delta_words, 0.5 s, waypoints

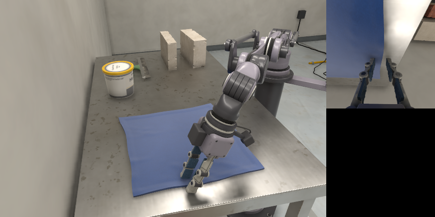R 47 437 392, -37 93 -8, 23 0 -97, 30. Camera 460, -2 53 85, 100 3 0

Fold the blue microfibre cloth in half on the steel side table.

R left 1 down 2 away 1 tipright 1 close 4
